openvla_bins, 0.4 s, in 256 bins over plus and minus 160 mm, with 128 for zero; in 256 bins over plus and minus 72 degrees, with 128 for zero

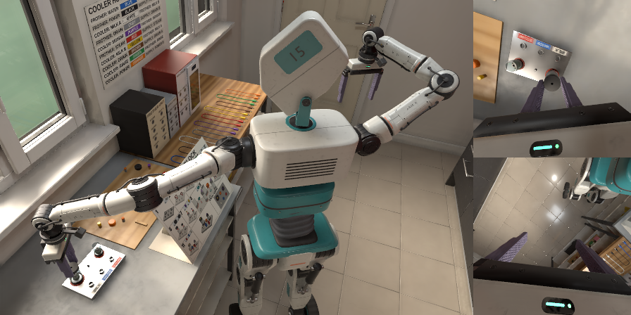R 497 -251 1453, -3 76 65, -98 10 -16, 128. L -558 370 1171, -3 76 65, 10 64 -76, 43. Base. Camera 1156, 3 -76 -65

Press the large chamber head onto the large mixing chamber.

128 128 128 128 128 128 255 128 131 131 128 128 128 75 128 128 128
